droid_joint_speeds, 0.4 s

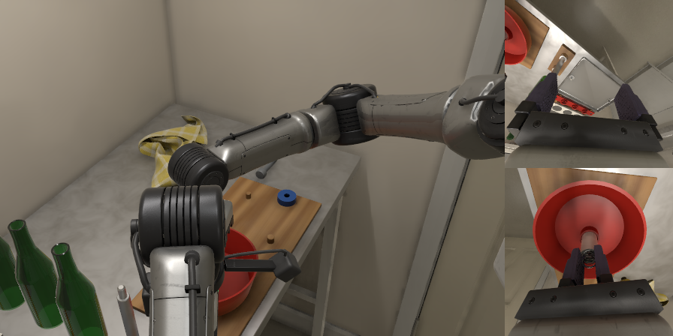R joints 34 57 -43 107 63 -94 142, 458 -359 106, 0 0 -100, 97 -25 0, 20. L joints 73 5 -71 98 75 -109 88, 444 -73 269, 0 0 -100, 0 100 0, 94. Torso joints 586. Camera 390 266 769, -2 -79 -61, -100 3 0

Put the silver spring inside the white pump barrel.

[0.00, 0.00, 0.00, 0.00, 0.00, 0.00, 0.00, 0.65, 0.00, 0.00, 0.00, 0.00, 0.00, 0.00, 0.00, 0.00, 0.000]
